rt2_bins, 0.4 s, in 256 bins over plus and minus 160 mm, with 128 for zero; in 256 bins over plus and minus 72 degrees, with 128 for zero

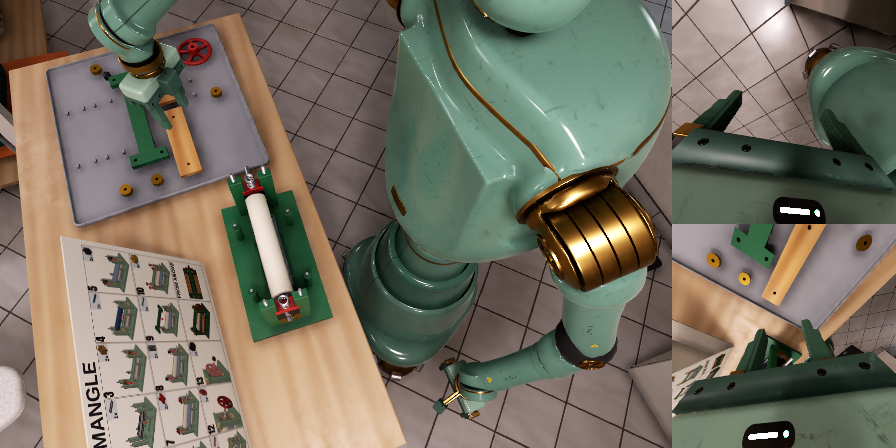R 494 -303 1055, -5 2 -100, -70 -72 2, 48. L 75 343 521, 1 0 -100, 0 -100 0, 110. Base. Camera 402 331 1765, -15 -39 -91, -94 35 1

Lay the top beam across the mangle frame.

0 130 123 123 128 128 127 143 128 128 128 128 128 128 0 128 128 128
